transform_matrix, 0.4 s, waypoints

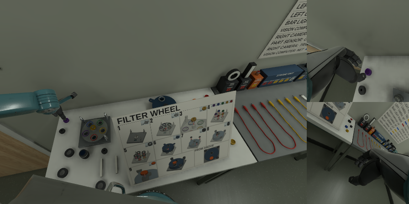R 142 -466 86, 0 0 -100, 100 0 0, 44, tips 15 17 124, 24 76 126, 7 77 125. L 393 514 54, -1 1 -100, -36 -93 0, 34, tips 15 -22 124, 24 -71 125, 6 -72 125. Base. Head 10 52. Camera 122 13 617, 60 11 -79, 18 -98 0
right matrix: -0.001 1.000 0.003 0.142 1.000 0.001 0.001 -0.466 0.001 0.003 -1.000 0.086; gripper: 0.044; thumb: 0.015 0.017 0.124; index: 0.024 0.076 0.126; middle: 0.007 0.077 0.125
left matrix: 0.932 -0.364 -0.008 0.393 -0.364 -0.932 0.007 0.514 -0.010 -0.004 -1.000 0.054; gripper: 0.034; thumb: 0.015 -0.022 0.124; index: 0.024 -0.071 0.125; middle: 0.006 -0.072 0.125
base: 0.000 0.000 0.000
head: 0.181 0.909

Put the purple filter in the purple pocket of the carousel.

right thumb: 0.015 0.018 0.124
left matrix: 0.931 -0.365 -0.005 0.396 -0.365 -0.931 0.010 0.510 -0.009 -0.008 -1.000 0.014; thumb: 0.015 -0.023 0.124; middle: 0.006 -0.071 0.125
